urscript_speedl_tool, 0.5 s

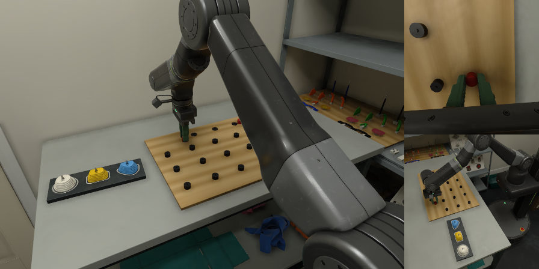R -73 488 793, -1 100 0, -36 0 93, 19. Base. Camera 519, -1 52 85, 100 2 0

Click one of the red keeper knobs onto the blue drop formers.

speedl(in_tool([0.004, -0.003, -0.065, 0.00, 0.00, 0.00]), a=5)
rq_move(230)
set_base([0.000, 0.000, 0.000])
